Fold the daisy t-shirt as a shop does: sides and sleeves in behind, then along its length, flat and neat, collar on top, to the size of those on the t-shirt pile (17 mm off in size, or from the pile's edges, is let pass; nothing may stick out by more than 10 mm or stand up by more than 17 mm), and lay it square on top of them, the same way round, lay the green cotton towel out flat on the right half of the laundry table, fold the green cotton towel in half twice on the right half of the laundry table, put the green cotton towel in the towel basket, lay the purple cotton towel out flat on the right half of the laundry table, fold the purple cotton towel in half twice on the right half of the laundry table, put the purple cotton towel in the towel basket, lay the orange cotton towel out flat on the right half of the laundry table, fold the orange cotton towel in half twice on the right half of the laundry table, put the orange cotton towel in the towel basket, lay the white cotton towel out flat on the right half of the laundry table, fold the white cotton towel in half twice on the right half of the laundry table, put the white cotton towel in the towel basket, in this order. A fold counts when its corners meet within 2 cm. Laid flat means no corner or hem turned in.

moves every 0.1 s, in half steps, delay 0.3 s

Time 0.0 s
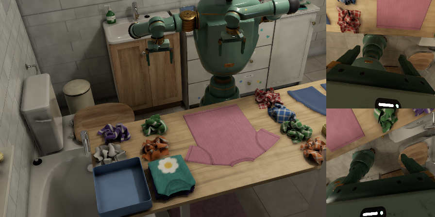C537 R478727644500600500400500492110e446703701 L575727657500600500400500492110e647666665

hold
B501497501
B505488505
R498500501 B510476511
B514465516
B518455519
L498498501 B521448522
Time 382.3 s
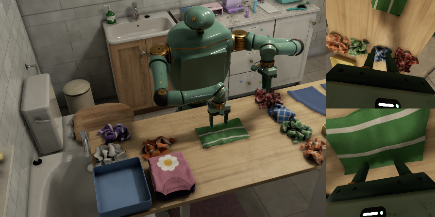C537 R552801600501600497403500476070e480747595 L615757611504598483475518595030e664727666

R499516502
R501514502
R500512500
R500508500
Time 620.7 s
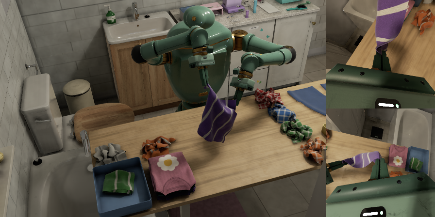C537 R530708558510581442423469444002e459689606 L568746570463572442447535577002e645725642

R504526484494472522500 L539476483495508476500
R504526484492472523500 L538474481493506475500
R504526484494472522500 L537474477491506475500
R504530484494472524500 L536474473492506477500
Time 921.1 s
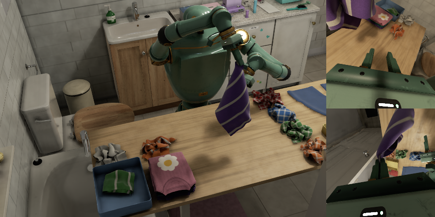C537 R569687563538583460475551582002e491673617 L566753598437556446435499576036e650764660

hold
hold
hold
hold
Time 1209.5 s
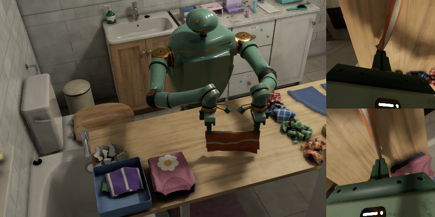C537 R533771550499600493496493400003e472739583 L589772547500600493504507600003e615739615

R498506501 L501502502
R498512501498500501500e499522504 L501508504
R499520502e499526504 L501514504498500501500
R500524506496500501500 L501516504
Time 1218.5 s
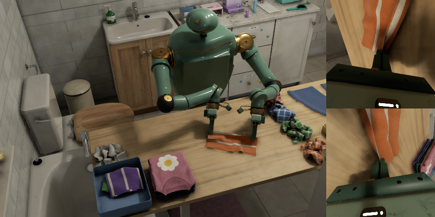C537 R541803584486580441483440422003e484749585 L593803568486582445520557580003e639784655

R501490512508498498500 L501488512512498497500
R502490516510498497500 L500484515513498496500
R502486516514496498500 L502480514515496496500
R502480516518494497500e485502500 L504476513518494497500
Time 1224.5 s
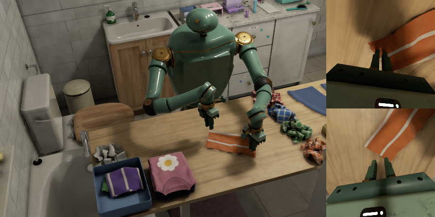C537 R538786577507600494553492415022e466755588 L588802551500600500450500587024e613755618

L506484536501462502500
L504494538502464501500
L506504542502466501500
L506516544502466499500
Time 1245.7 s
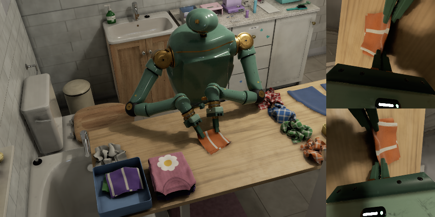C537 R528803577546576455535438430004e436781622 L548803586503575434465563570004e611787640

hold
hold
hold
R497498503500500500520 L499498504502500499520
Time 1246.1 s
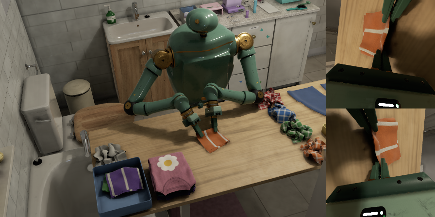C537 R528803579546576454535436431004e435781623 L547804588503574433466564569004e611788641

R494496510 L496496509504504501500
R492494517 L492494517507508502500
R491494519502500501500 L489496522509510504500
R489494522505500503500 L491494519512510505500
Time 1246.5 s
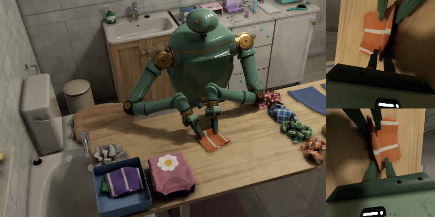C537 R527803579546576454535437431024e434781624 L547804588503574433466564569023e611788641

R489496520507500504500 L493494519514512506500
R488496518510500506500 L495494518519516507500
R488494518512500507500 L495494518521518507500
R488492518517500508500 L495492518522516506500
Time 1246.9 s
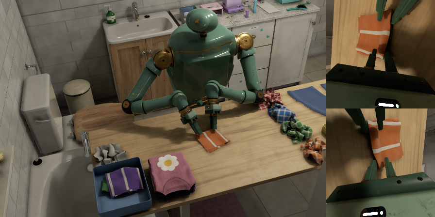C537 R525802583545577455535439429024e432779624 L545803592496579439470557576024e611789642

R486488516520500511500 L495488520524516504500
R489480511522500511500 L498482515524514504500
R491472507522500512500e517476458 L502474508523510502500
R493464498522500512500e521468450 L507464502523504502500e510452456
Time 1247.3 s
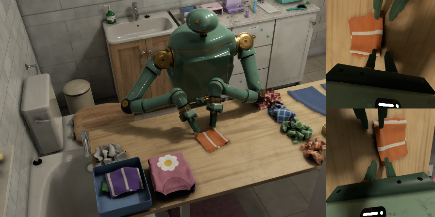C537 R522801587541584464538448423024e432777622 L544801596486587453477543587024e612788641

R495456491522500511500 L508458498523500500500e521432442
R497460488522500511500 L512460492523496500500e528424442
R498470484518500514500 L518470491520490498500
R499480473514500515500 L527480486515482496500
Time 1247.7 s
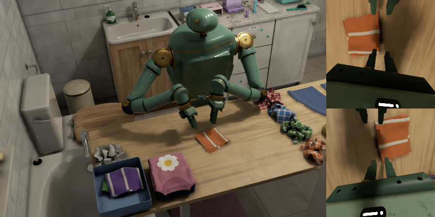C537 R520794588534591478542464416024e435771613 L544795598482594470482527595024e613782635

R500488463511502516500 L534488482511476495500
R501496452506502515500 L537494477509474493500
R504500447506502515500 L538498473509474493500
R506498446506502515500 L536500471509476493500
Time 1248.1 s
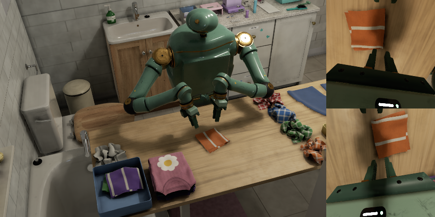C537 R520789583525596489544479413024e439763603 L549790595487597481474515595024e618768626

R508498448506502515500 L533500470507478496500
R513508451504502513500 L529506471505482496500e502498501
R514518454501500512500 L525516470506488498500
R516526460501500510500e545514490 L519526470506490498500
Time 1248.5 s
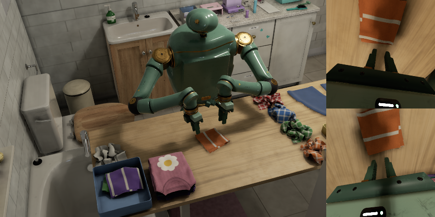C537 R521789571514599495545489411024e446758596 L557789589494599485457511590024e622761623

R515530465501502510500 L517530470504492499500
R511528474500502508500 L511528478502494499500
R508518483499500504500 L506520486499496498500
R502508493 L502510493499498498500
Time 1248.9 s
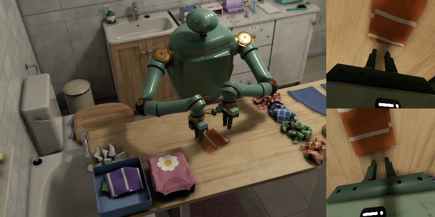C537 R524793562505600498545496411024e456757591 L562794582497599490449507586024e622762624

R500502500498500501500
hold
hold
hold
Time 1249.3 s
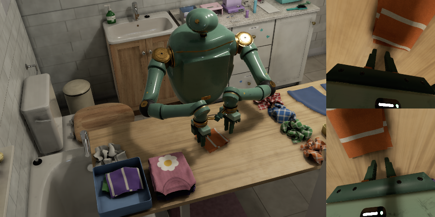C537 R525796559502600498545498410024e461759590 L563798579498600491447507584024e620765625

R501506502 L499506502
R504516505 L497514503
R507524509 L495522504
R507530509 L497526503500498500500
R504528507 L497526503
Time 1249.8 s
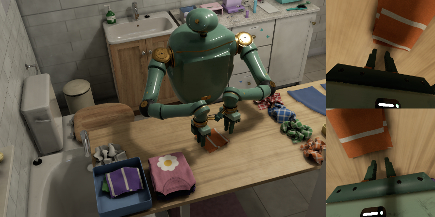C537 R525797559501600497544497410024e461759591 L563798580498600490447507584024e620765625

R502524506 L499522502
R501518502 L501518502
R501514502 L502512501
R500510500 L502510499e496514509
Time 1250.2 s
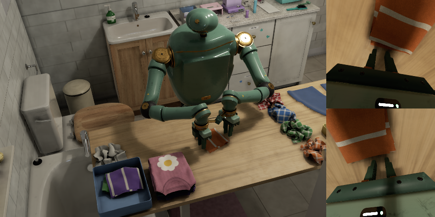C537 R526803560501600498544497410024e462763592 L562803580498600491446507584024e619769627

R500508500 L501508502
hold
hold
hold
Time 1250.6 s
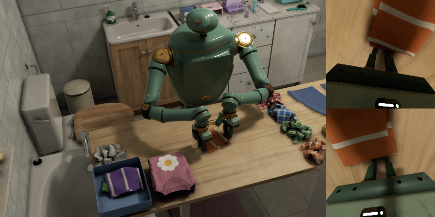C537 R526807560501600497544497410024e462765593 L562807580498600491446507584024e618771628

hold
R503500503500498500500
R505500505500496500500
R508500506500496500500
R510500506500496500500
R510500506500494500500
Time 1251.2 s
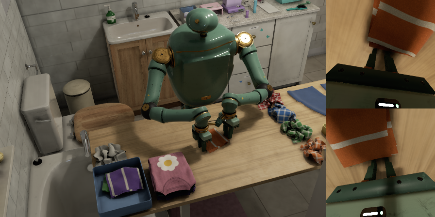C537 R526807560501600497545497411024e462766594 L562807580498600490446507584024e618772629

R510500506499494498500
R510500506499496498500
R510500506500496500500
R509500504500496500500
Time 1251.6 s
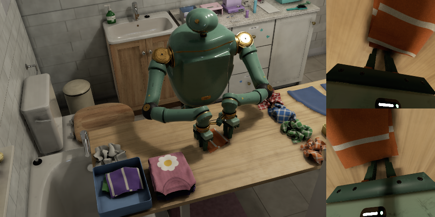C537 R528807561501600498548497412024e463766593 L562807580498600490446507584024e618772629

R507500502
R505500503499498498500
hold
hold
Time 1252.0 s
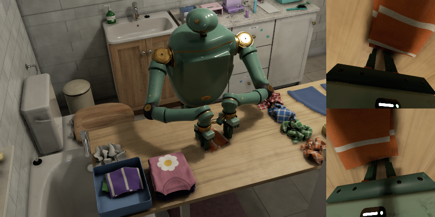C537 R530807562501600498551497414024e465766593 L562807580498600490446507584024e618772629

R501500502500500500500
hold
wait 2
R501500502501500498500e501510504 L502492501499496502505
R502500501503500495500 L502484501499492504500
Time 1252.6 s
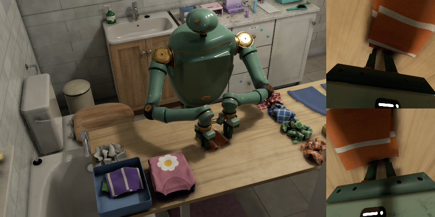C537 R531807562501600497552497415024e465766593 L562807580498600490446507584024e618772629

R501500502504500493500 L504474501498484507500
R500500500506500490500 L502472501498478507500
R501502502504500491500 L500480500498470509500
R499502502503500495500 L499488498501466510500
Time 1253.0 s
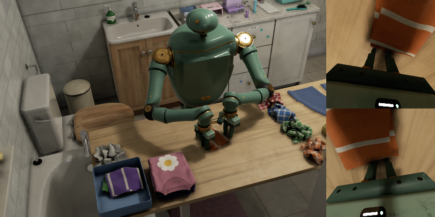C537 R531807562504600499552497415024e465767594 L563805580496599490442506581029e619772628

R499502502501500498500 L499492496503464510503
R499500502501500498500 L498494494503464510500e501500502
R499500502503500495500 L498494492500462508494
L498494492500462508500
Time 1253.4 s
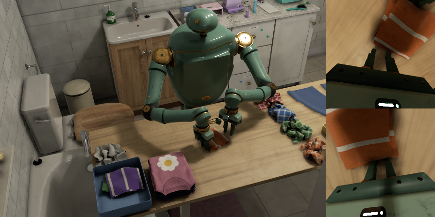C537 R531807562509600502552497415024e463768595 L563801580492599488425502566029e622769628

R498500501501500498500 L498494492501464510500
R499500502501500498500 L500494492501464510500
R499502502501500498500 L500496492501464510500
R498502501501500498500 L498496492502462508500e498504501
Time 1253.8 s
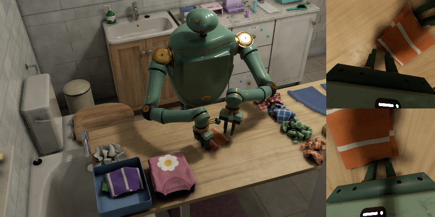C537 R531807562511599503552497415024e463769595 L562800578489598486410496543026e622769628

R498502501501500498500 L498498492504462507500
L495500491504464507500
L495498491504464507500
L493498491506464507500
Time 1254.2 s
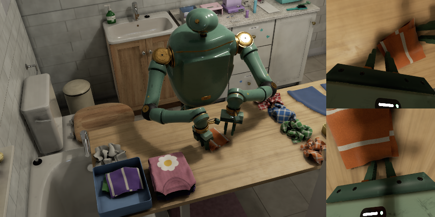C537 R531807562513599504552497415024e462769596 L562799576487598485402489516026e623769628

L492500492506464507500
L491504490505462505500
L491504490504462505500
L492504492504464507500
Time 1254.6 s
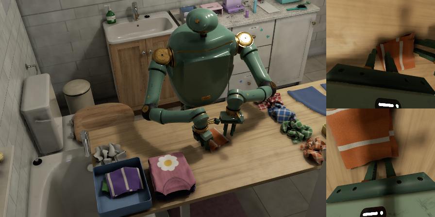C537 R531807562514599504552496415024e462769596 L561799574486598485402484489026e622768627

L492504494504472505500e489504499
L494502493503480503500e487504499
hold
hold
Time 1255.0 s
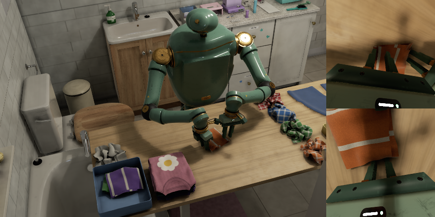C537 R531807562514599504552497415024e462769596 L559801572486598485409481462026e620767626

hold
L500500500500500500500
hold
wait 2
L501502502
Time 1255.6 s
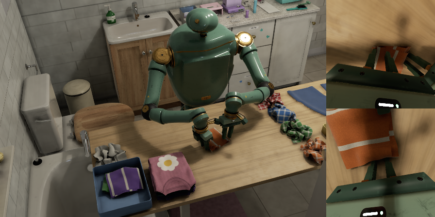C537 R531807562514599504552497415024e462769596 L559801571486598485412481456026e618767626

L501506502
L503510503
L504514505
L501516504
L498516501
L498510499
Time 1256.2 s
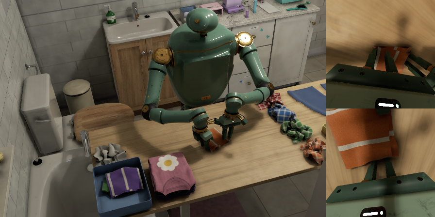C537 R531807562514599504552497415024e462769596 L559802572486598485412481456026e618768626

L498504499
hold
L498500501
hold
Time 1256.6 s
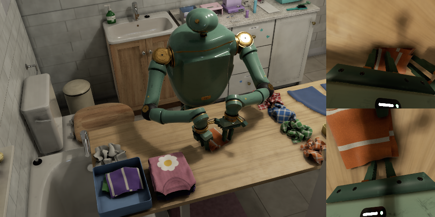C537 R531807562514599504552497415024e462769596 L559805572486598485412481456026e618770627

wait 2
L501498502500500500497
L501498504500500500496
L503498503500500500497
hold
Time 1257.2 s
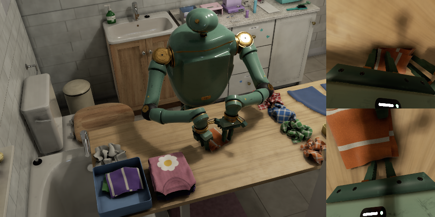C537 R531807562514599504552497415024e462769596 L559806572486598485412481456026e618770627

L502500501500500500497
L502500501
L504500501500500500497
L504498501
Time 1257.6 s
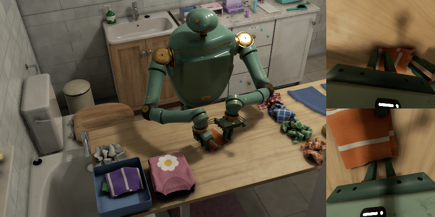C537 R531807562514599504552497415024e462769596 L559805572486598485412481456020e619770628

L502498501500500500497
hold
L498500501500500500497
hold
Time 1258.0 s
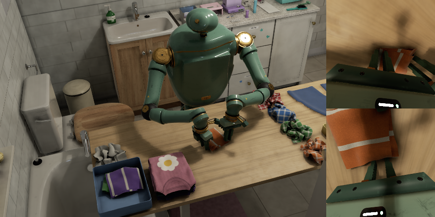C537 R531807562514599504552497415024e462769596 L560806572486598485412481456014e619770628

L500500500500500500497
hold
hold
hold
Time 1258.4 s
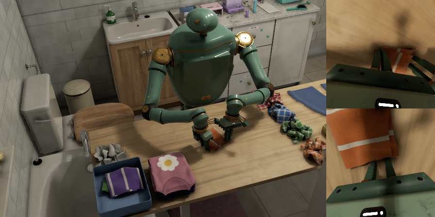C537 R531807562514599504552496415024e462769596 L560805572486598485412480456006e619770628

L502506501498500501500
L503504503497500503508
L505502503498498507500
L505500505496498507500
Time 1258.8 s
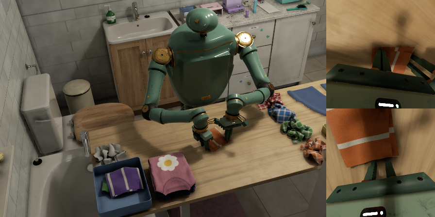C537 R531807562514599504552496415023e462769596 L560805572485598484412480456002e619770628

L505500505494498510500
L505500505495498512500
L507500504495498512500
L507498504493498510500
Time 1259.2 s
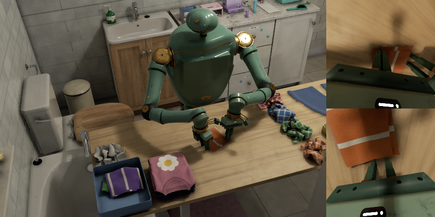C537 R531807562514599504552497415024e462769596 L561804573480596481414474456002e622772630

L505500505494498510500
L505500505494498510500
L504498505494498510500
L505498505494498508500
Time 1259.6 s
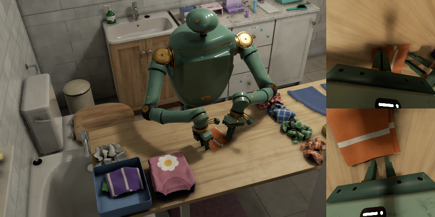C537 R531807562514599504552497415024e462769596 L562804574473593477417465456002e625775634

L503498503495498505500
L502500501497500505500
hold
hold
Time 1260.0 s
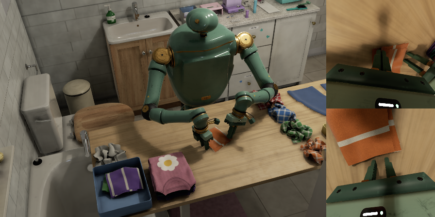C537 R531807562514599504552497415024e462769596 L563804574467590473420458457002e628778638

hold
L498494501502498501500
L498490501504498501500
L496484501507498502500
L496480501507498502500
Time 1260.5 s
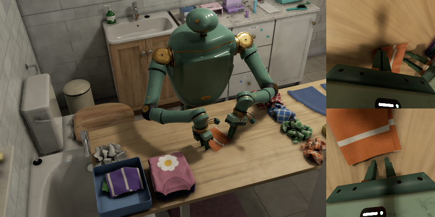C537 R531807562514599504552497415024e462769596 L563804574465590472421456457002e629779640

L498478501509498502500
L498480501509498502500
L497480503509498502500
L495482505509498502500
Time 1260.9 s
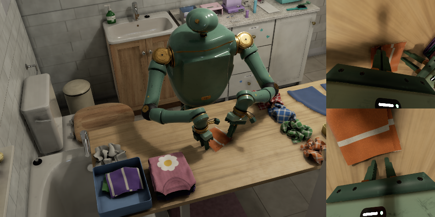C537 R531807562514599504552497415024e462769596 L563801574465590475422457454002e629776637

L493480506509498502500e496488487
L494480508509498502500e497488488
L496478507508498500500e499484488
L495480505508498500500
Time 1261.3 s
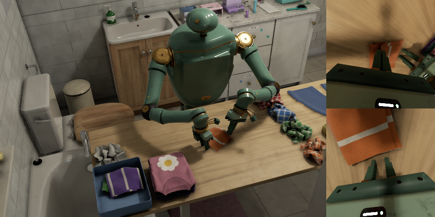C537 R531807562514599504552497415024e462769596 L562797575464591480424459450002e629773634

L495484505
L497488503504500501500
L499494502
hold
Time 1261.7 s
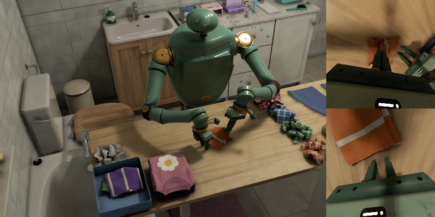C537 R531807562514599504552497415024e462769596 L561793576464592486425462446002e628769631

hold
L497494503494500500506
L492488508487504499500
L490482517482506497500
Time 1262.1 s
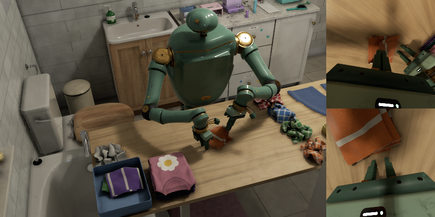C537 R531807562514599504552497415024e462769596 L561791577464592488425463446002e628768631

L491480521478508496500
L491480521476510496500
L489480522476510496500
L488480524476510496500
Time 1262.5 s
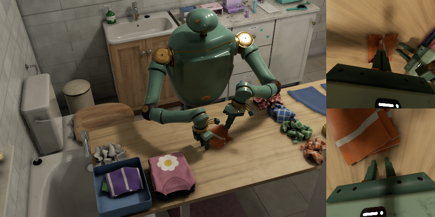C537 R531807562514599504552497415024e462769596 L560789579464591481423459451002e630769632

L488482524476510496500
L490482524478512494500e501514510
L490482524478512494500
L490482524478512496500
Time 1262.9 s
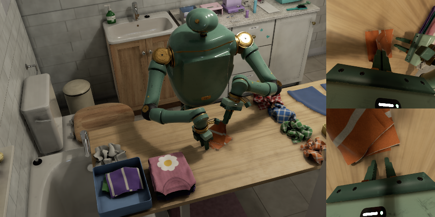C537 R531807562514599504552497415024e462769596 L557785583465588467419454464002e632771634

L491482525478514496500
L492480523478514494500
L491478519479514493500
L494476514480514495500
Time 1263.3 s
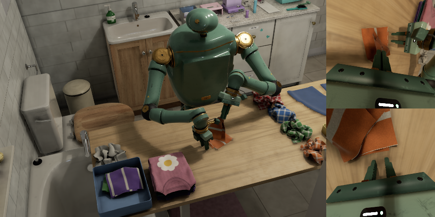C537 R531807562514599504552497415024e462769596 L555781588464582456415452479002e632773637

L495472512480514495500
L497468511479514493500
L498466509481514493500
L497472505484512494500
